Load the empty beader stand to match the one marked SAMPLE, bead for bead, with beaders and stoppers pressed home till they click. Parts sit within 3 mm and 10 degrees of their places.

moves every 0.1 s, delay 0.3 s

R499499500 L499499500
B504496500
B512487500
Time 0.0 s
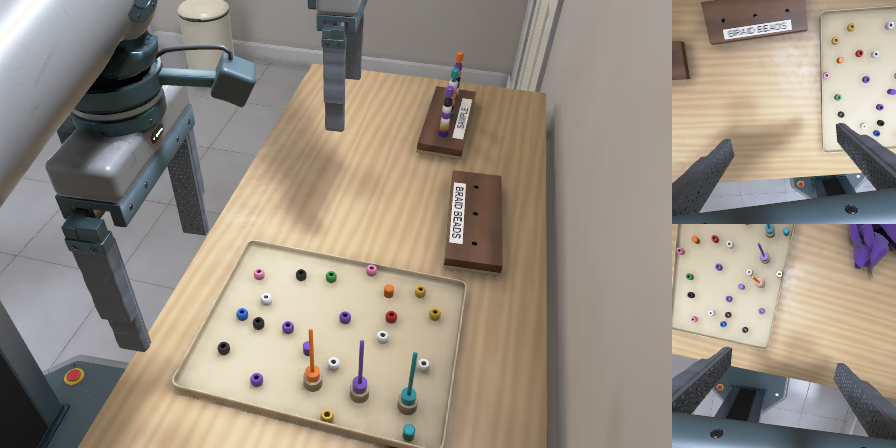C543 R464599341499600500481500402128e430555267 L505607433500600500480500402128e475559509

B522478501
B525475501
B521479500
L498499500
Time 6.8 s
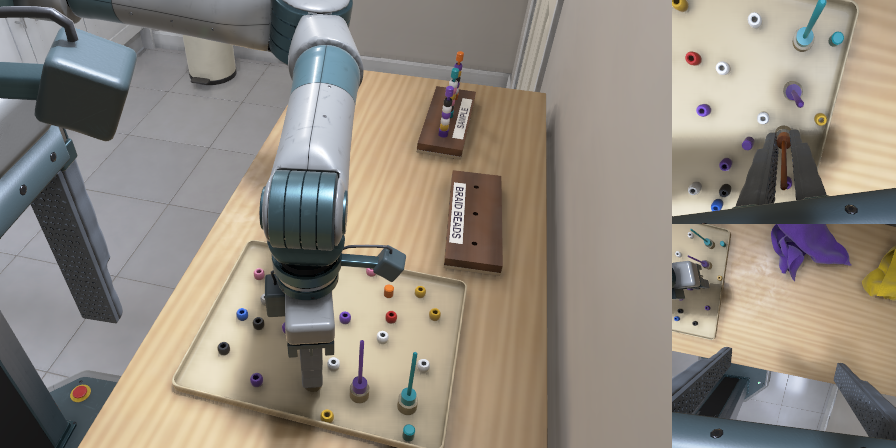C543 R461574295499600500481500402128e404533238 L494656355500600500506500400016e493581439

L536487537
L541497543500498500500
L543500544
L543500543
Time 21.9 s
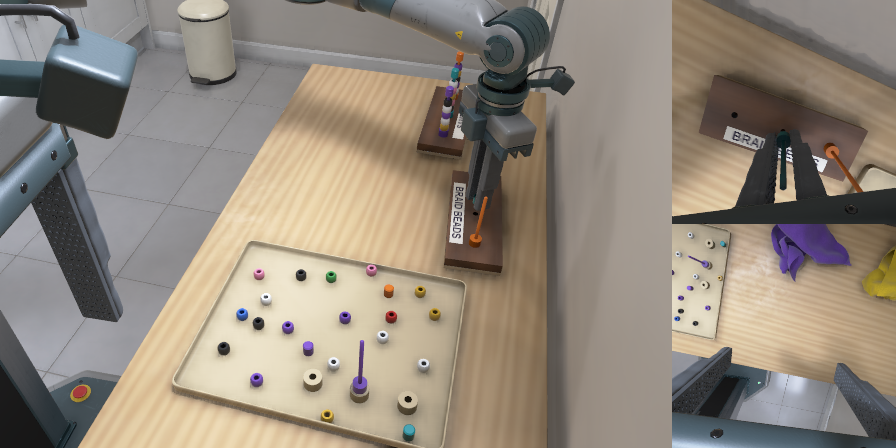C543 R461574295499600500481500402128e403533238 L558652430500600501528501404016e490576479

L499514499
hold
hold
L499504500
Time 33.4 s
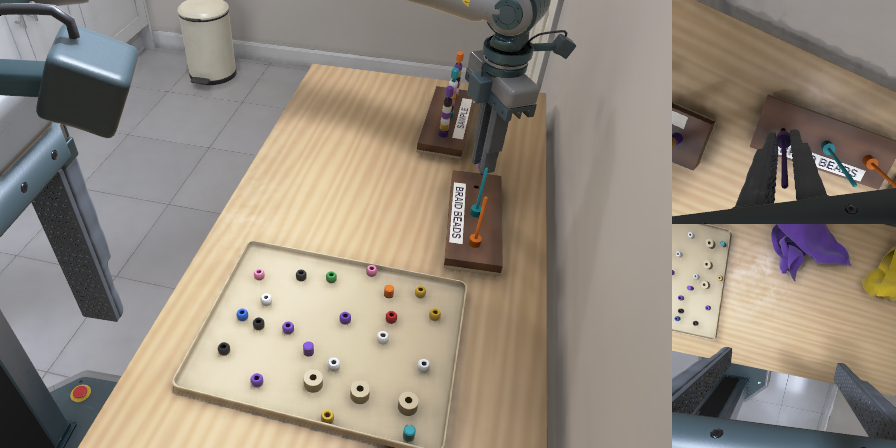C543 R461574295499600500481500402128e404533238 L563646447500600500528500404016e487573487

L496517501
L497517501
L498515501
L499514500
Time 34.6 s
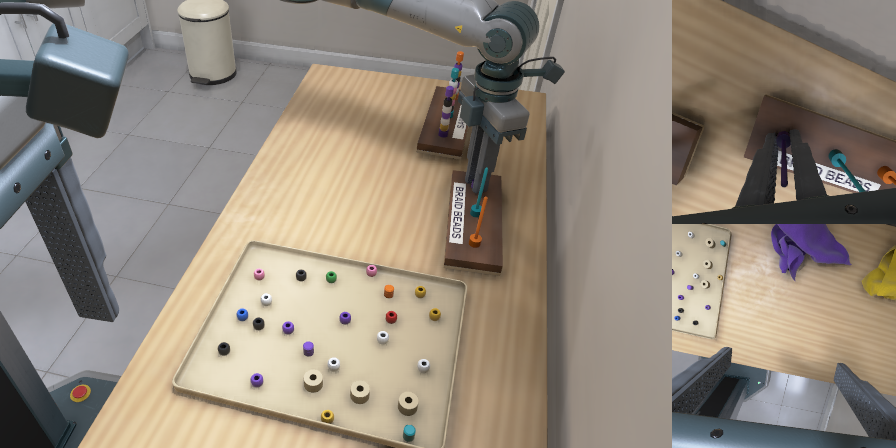C543 R460573295499600500481500402128e404533238 L562657447500600499528500404016e487578486

hold
hold
hold
L498499499499500500496
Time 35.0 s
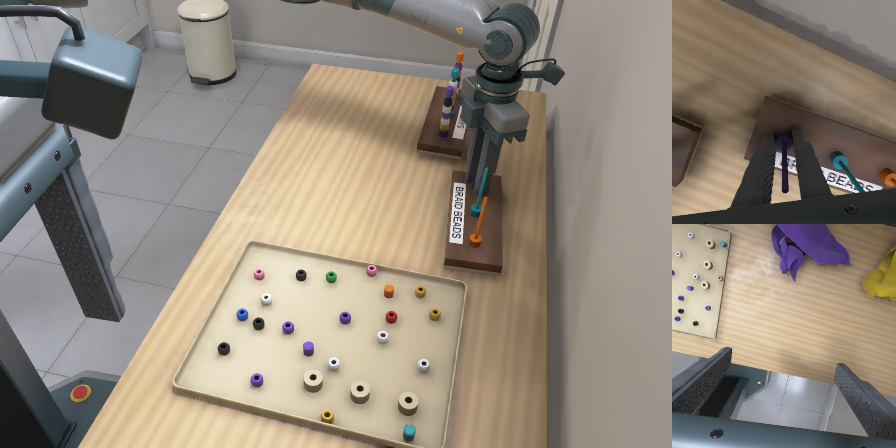C543 R461574295499600500481500402128e404533238 L562657448500600500528500404021e487578487

hold
L499498500
L499495500
L499492500
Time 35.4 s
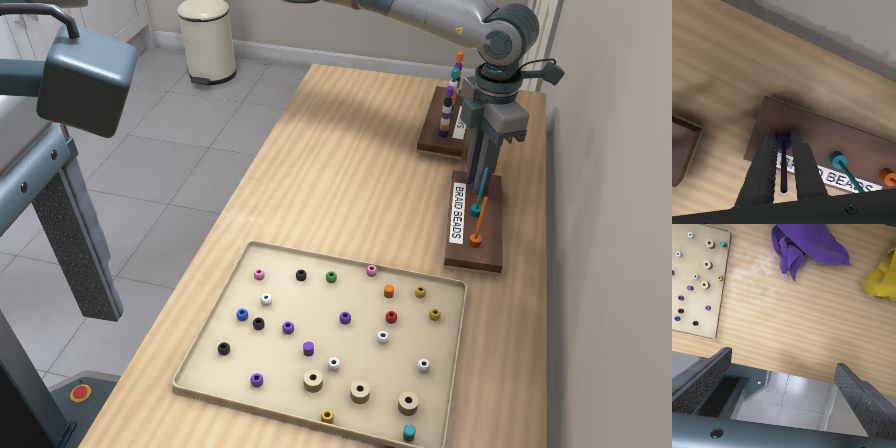C543 R461574295499600500481500402128e404533238 L562657447500600499528499404018e487578487

L499492500
hold
hold
hold
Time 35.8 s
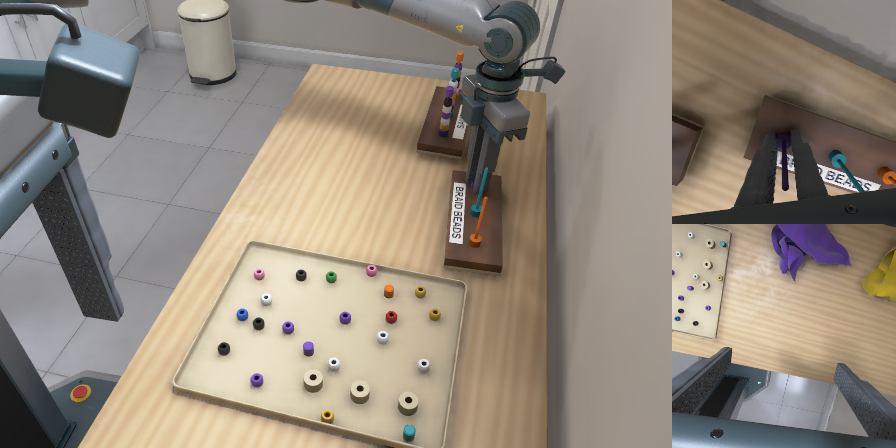C543 R461574295499600500481500402128e403533238 L562656447500600499528499404018e487578487

hold
L499493501500500500511
L499486501
L499473501
L499462500
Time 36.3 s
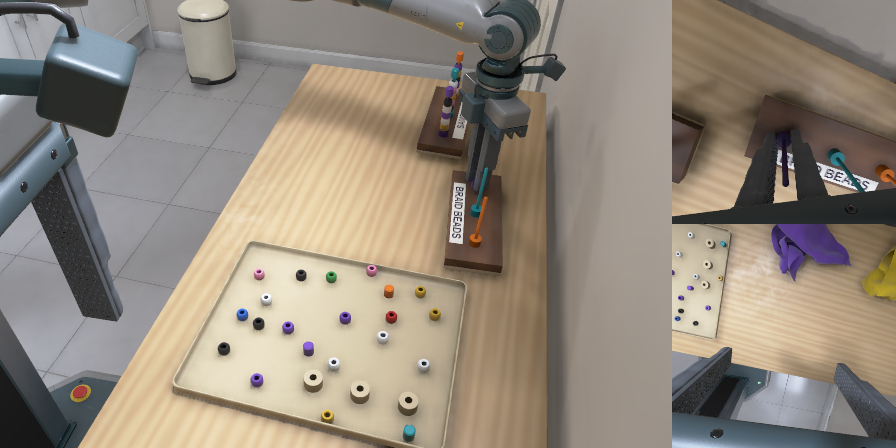C543 R461574295499600500481500402128e403533238 L562656447500600499528499404018e487577487

L499450501
L498445498
L492452483e504474493
L486464465
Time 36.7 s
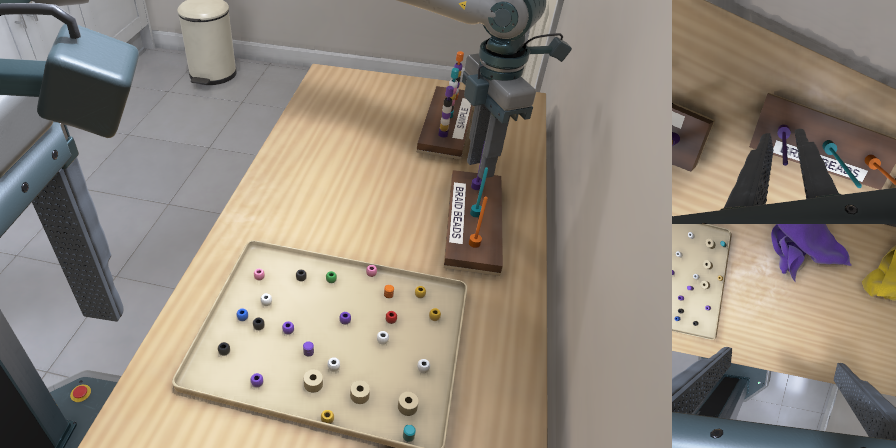C543 R461574295499600500481500402128e403533238 L562646447500600499528499404029e487574488

L480481448
L477492439
L476500435
L476501435500500500500
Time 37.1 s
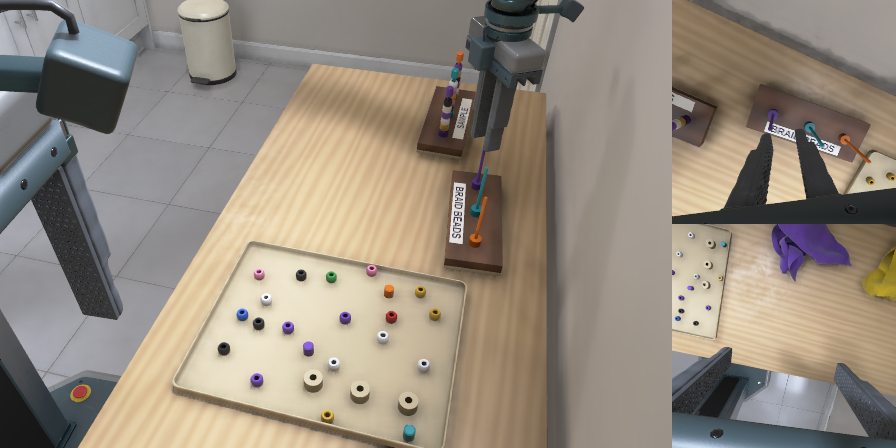C543 R461573295499600500481500402128e403532238 L559630440500600499528499404029e487564488

L475505436
L475509437500500500500
L475518439
L477524440
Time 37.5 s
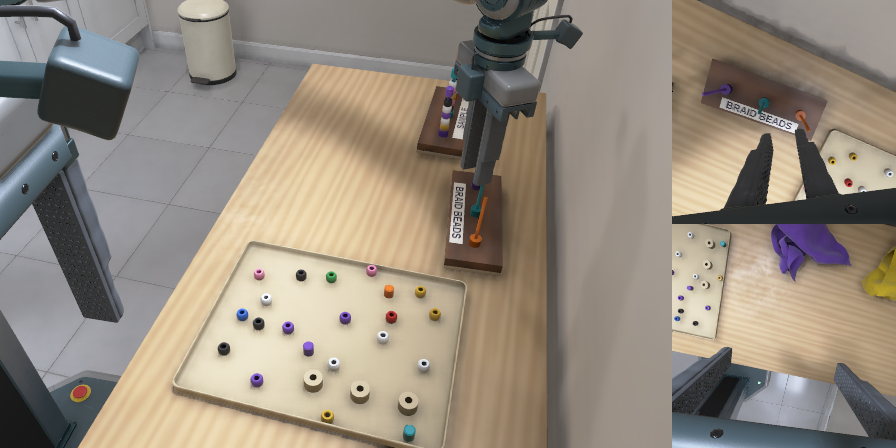C543 R461574295499600500481500402128e404532238 L551630417500600500528500404029e490564479

L478529441
L479530441
L480529441500500500500
L480528441
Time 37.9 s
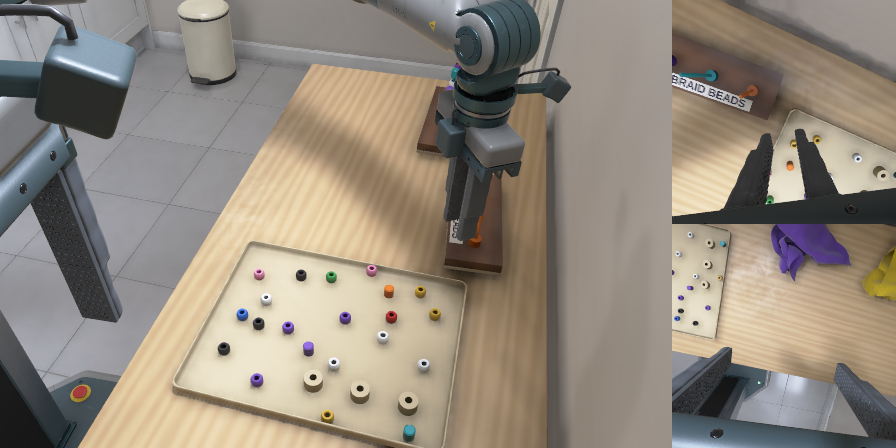C543 R461574295499600500481500402128e404532238 L542636396500600500528500404029e493567467

L479528441
L479527444
L484519459
L490510478
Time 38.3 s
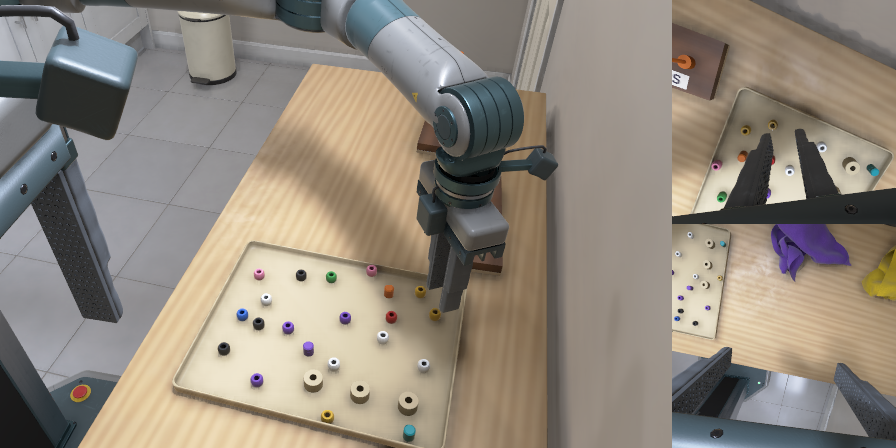C543 R461574295499600500481500402128e403532238 L535647374500600501528501404029e494573450

L495503493
hold
L499499501
hold
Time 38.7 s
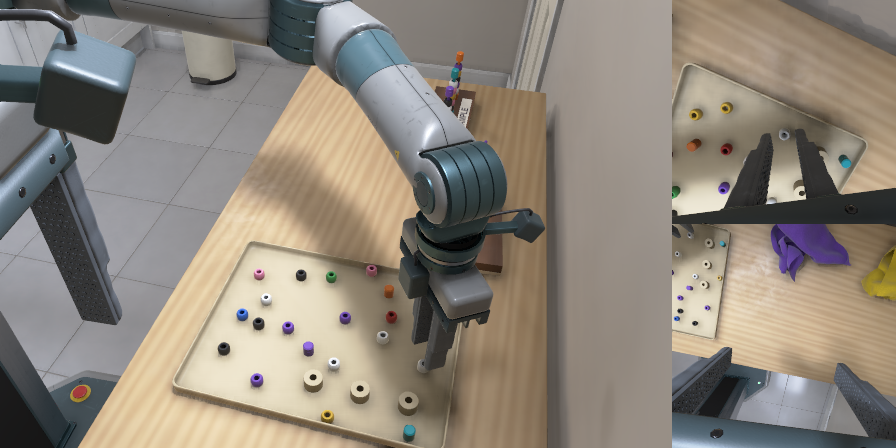C543 R461574294499600500481500402128e404532238 L530654361500600501528501404029e493578437

hold
L499505500
L499512501
L499517501
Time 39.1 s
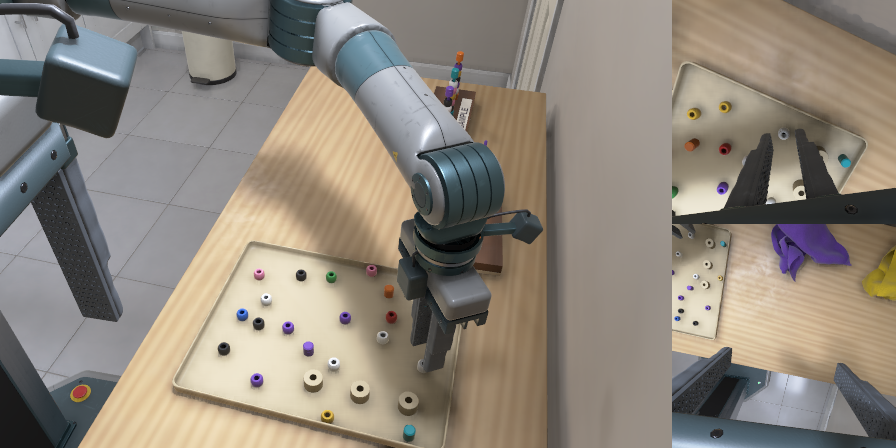C543 R461574295499600500481500402128e404532238 L530654361500600500528500404029e493578436

L500518501
L500514501
L498509501
L498503501
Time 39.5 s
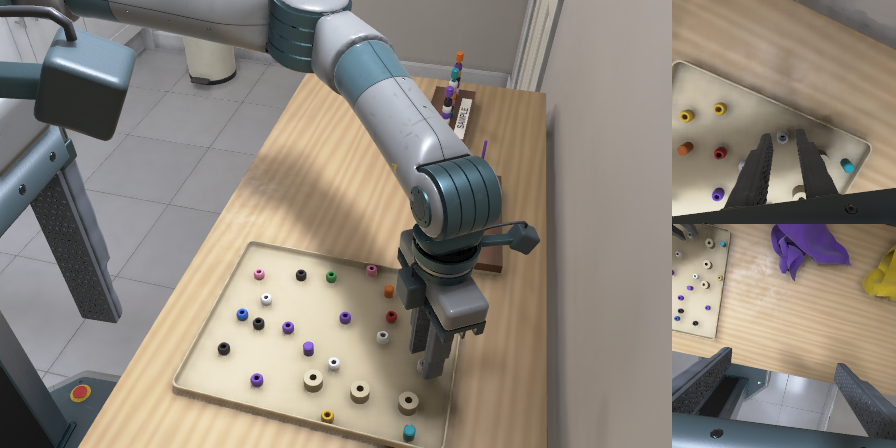C543 R461574295499600500481500402128e404532238 L530658360500600500528500404029e492580436

hold
hold
L499499501500500500471
hold
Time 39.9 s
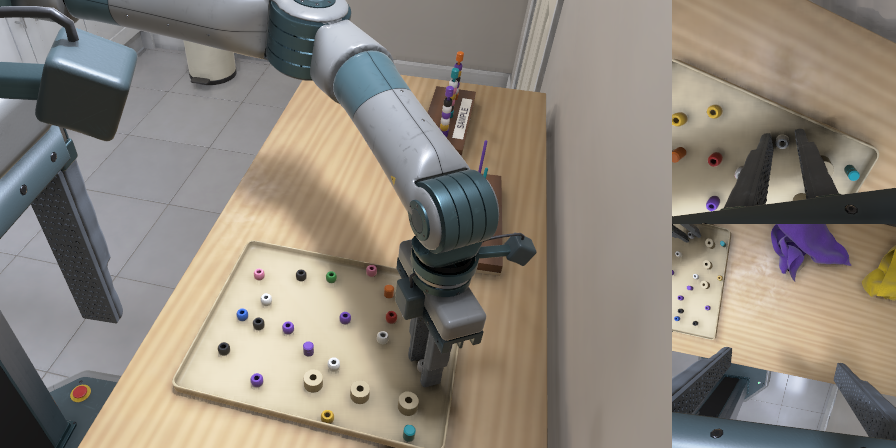C543 R461574295499600500481500402128e404532238 L530662360500600500528500404029e492582435

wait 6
L499499502
hold
hold
L499489502
L500478504
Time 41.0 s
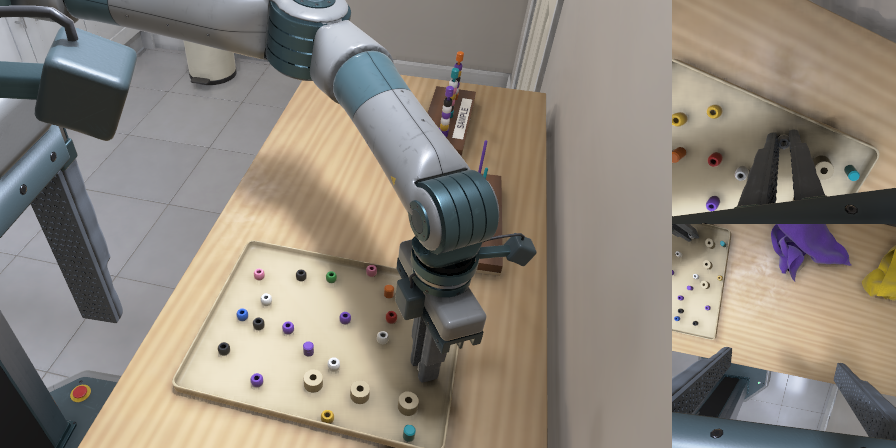C543 R461574295499600500481500402128e404532238 L530662360500600500528500404014e492582435

L505467513
L510464525500501500500
L517464538500502500500
L520467546
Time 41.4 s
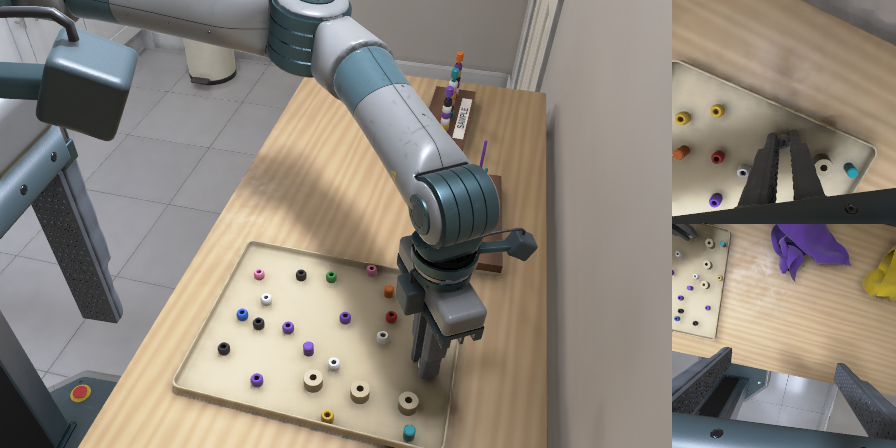C543 R461574295499600500481500402128e404532238 L530659361500600500528500404014e492580436

L523469551500502500500
L524471552500503500500
L524470551
L524470551500502500500
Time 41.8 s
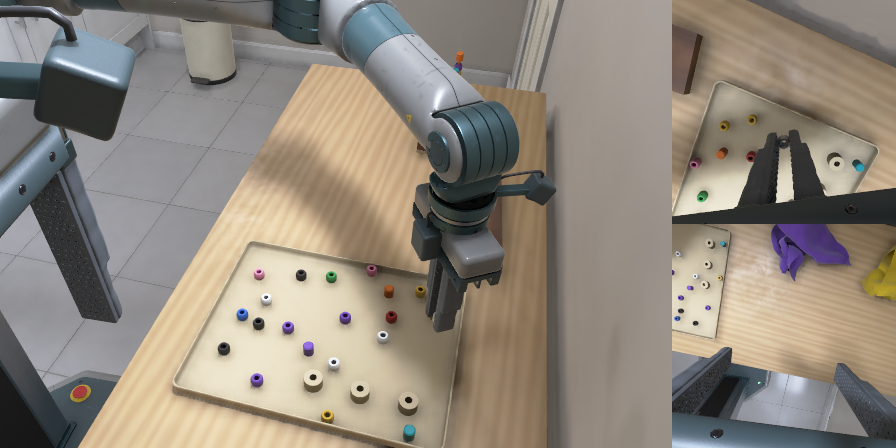C543 R461574295499600500481500402128e404532238 L535647371500600500527500404014e494573446

L525470551500502500500
L524472552500503500500
L524476554
L524480552501502500500
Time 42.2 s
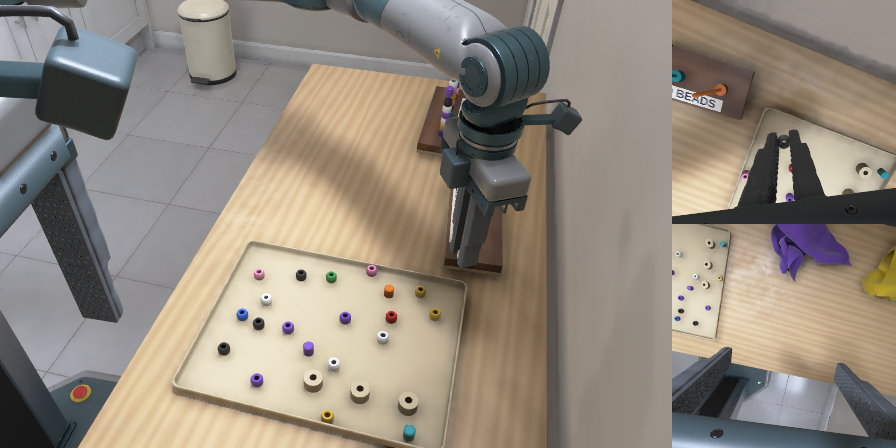C543 R461574295499600500481500402128e403532238 L544637389500600500524500403014e494568458

L518487540501502500500
L510493524
L503497510
hold
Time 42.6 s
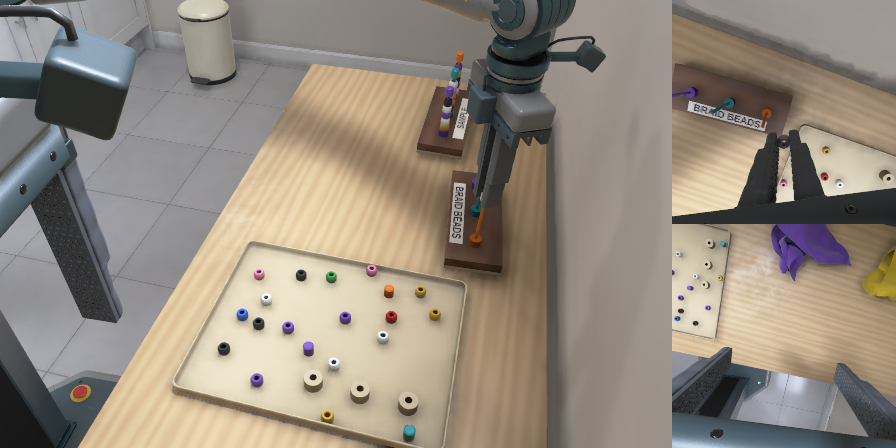C543 R461574295499600500481500402128e403532238 L554628407500600500521500402014e493563467

hold
hold
hold
L498502501
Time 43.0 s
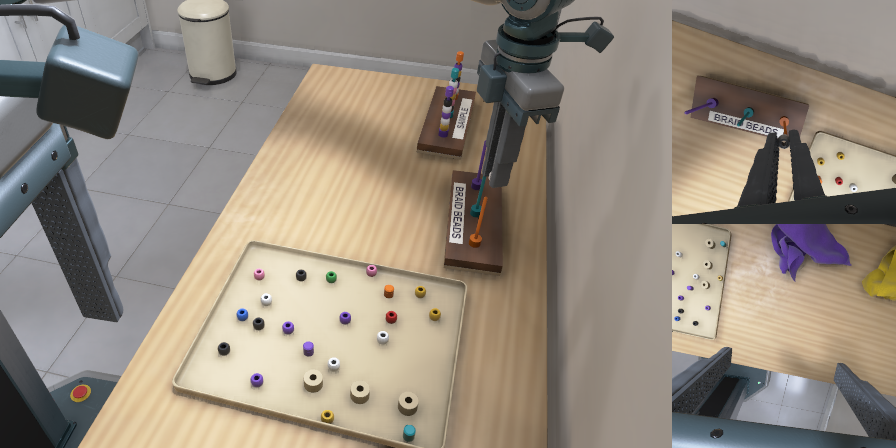C543 R461574295499600500481500402128e403532238 L557626413500600500520500402014e492562469

L497506500
L495511499
L494514498
L495516499
L497518500
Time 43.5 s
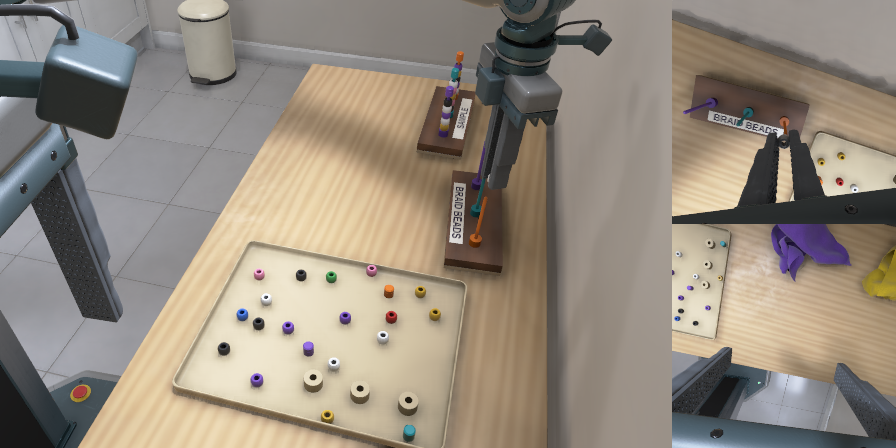C543 R461574295499600500481500402128e403532238 L556628413500600501520500402014e492563469

L498522502
L498526503
L498534504
L498539503
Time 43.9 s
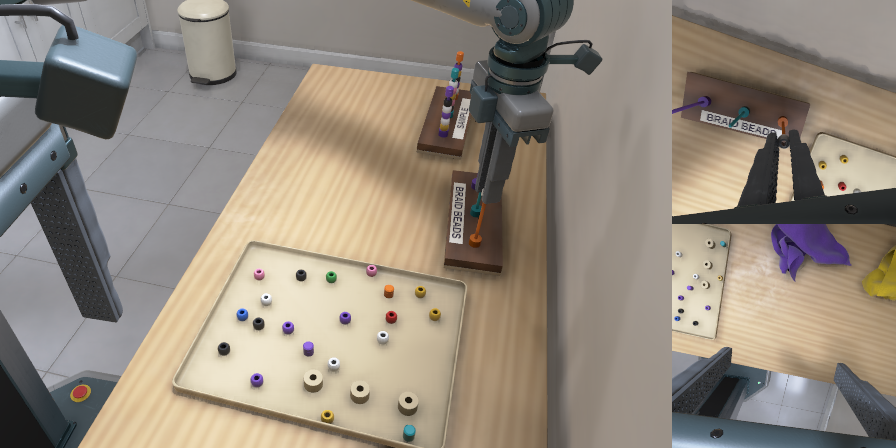C543 R461574295499600500481500402128e403532238 L555634413500600501520501402014e492566470

L499538502
L498532501
L498520501
L499511501500500500515
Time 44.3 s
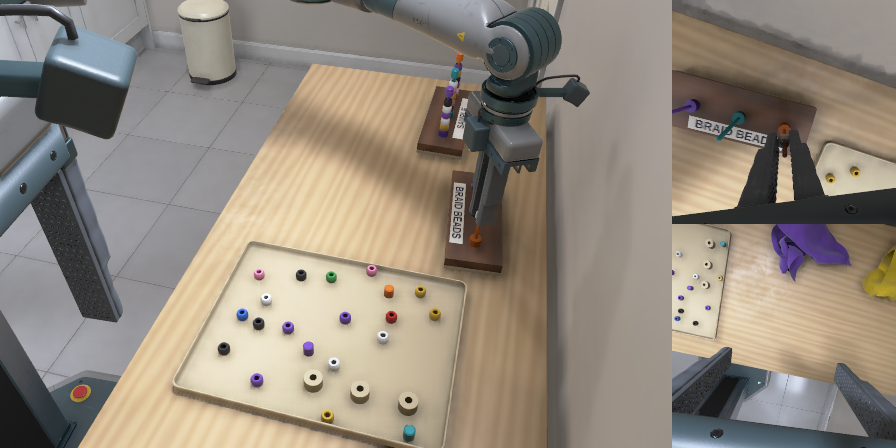C543 R461574295499600500481500402128e403532238 L555646413500600501520501402014e492572470

L499504501
hold
hold
hold
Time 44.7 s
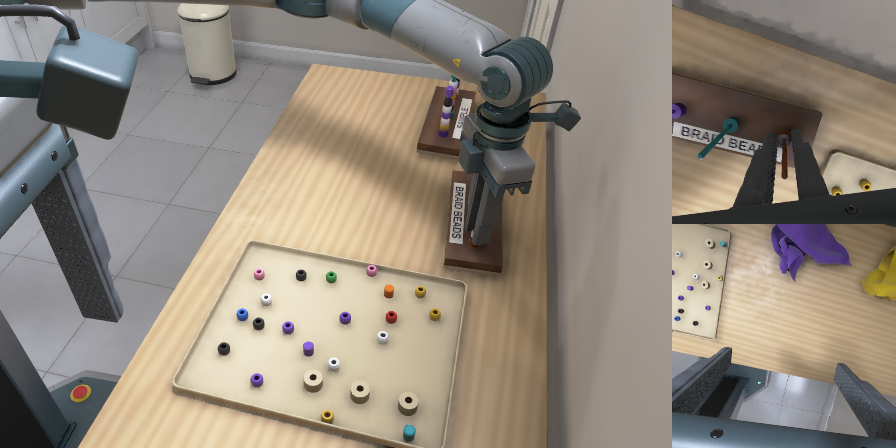C543 R461574295499600500481500402128e403532238 L555654413500600501520501402029e492576469

hold
L499494501
L499487501
L499474501
L498462502
L499450502
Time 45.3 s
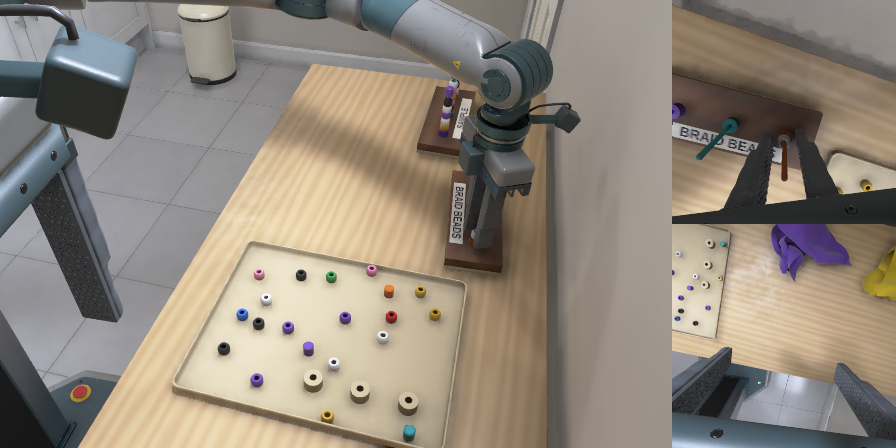C543 R461574295499600500481500402128e403532238 L555654413500600501520501402029e492577469

L497446501
L486458493
L473478484500500500500
L460500474e499499505
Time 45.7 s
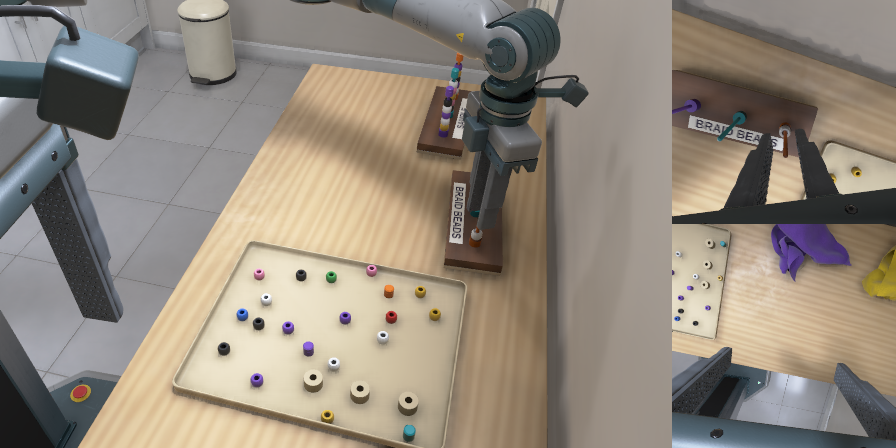C543 R461574295499600500481500402128e403532238 L555642414500600501520501402029e492571471

L454514470e499505503
L452522468
L452524468
L453525468
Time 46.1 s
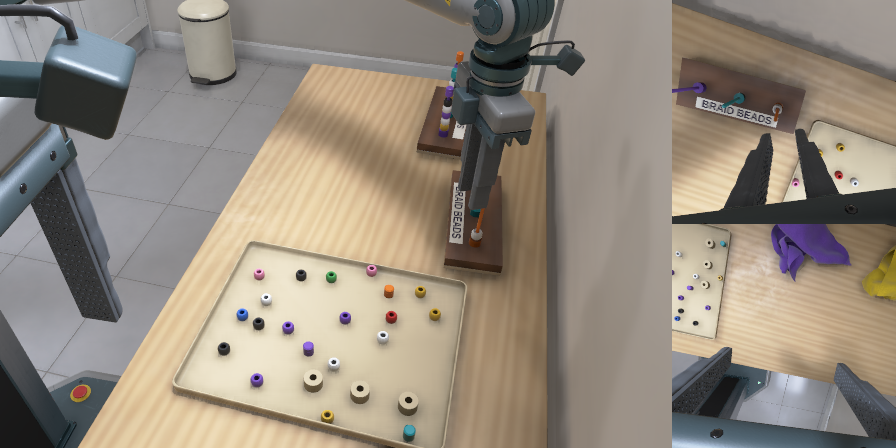C543 R461574295499600500481500402128e403533238 L548632409500600501520500402029e492565473

L453524468
L452523468
L451522467
L451524468
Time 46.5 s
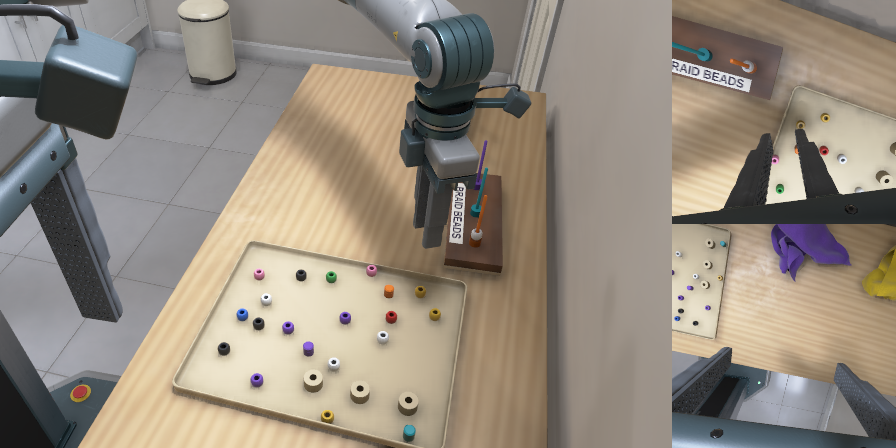C543 R461574295499600500481500402128e404533238 L531641398501600501520501402029e492569473

L454523471
L465518479
L479510488
L491503495
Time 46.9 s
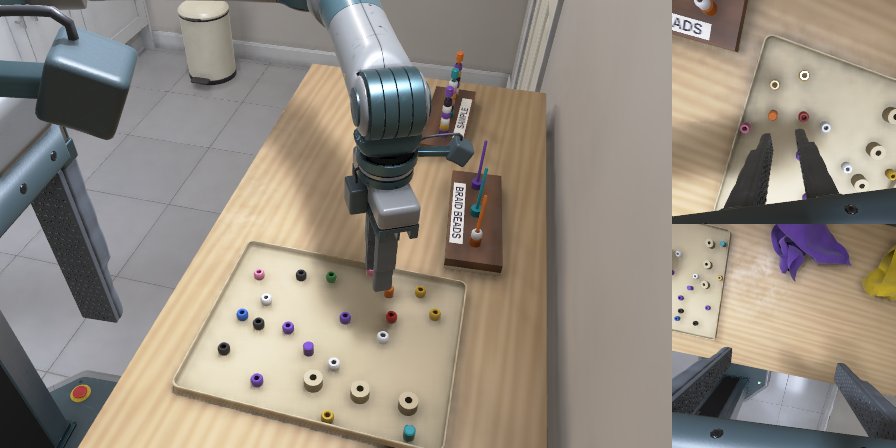C543 R461574295499600500481500402128e404533238 L514649386501600501520501402029e492574467

hold
hold
hold
hold
